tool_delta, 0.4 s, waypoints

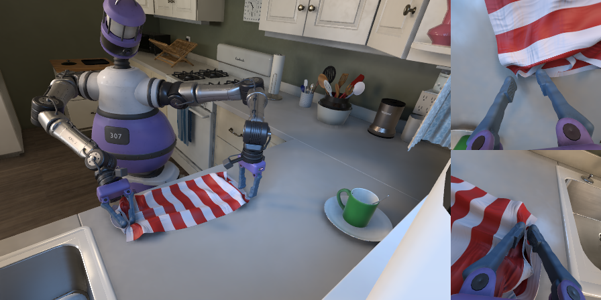R -240 538 515, 55 49 -68, -77 0 -63, 5. L 110 518 668, 0 100 0, -60 0 80, 38. Camera 1471, 3 49 87, 100 -7 0

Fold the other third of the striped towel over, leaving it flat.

R496499503500499500502 L506503496500500500519
